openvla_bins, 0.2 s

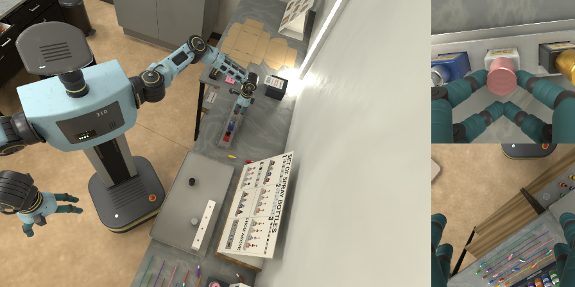R -467 209 741, -13 50 86, 85 -40 35, 112, tips 19 -66 131, 19 66 131, -19 66 131, -19 -66 131. L 136 -178 1404, -14 51 85, 42 -74 52, 22, tips 18 18 131, 19 -21 131, -19 -5 127, -19 6 127. Base. Camera 1198, 13 -50 -86

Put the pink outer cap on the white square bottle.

128 128 128 128 128 128 255 128 128 128 128 128 128 128 128 128 128 128 128 128 128 127 128 128 128 48 128 143 134 127 103 139 128 117 134 128 139 134 128 128 128
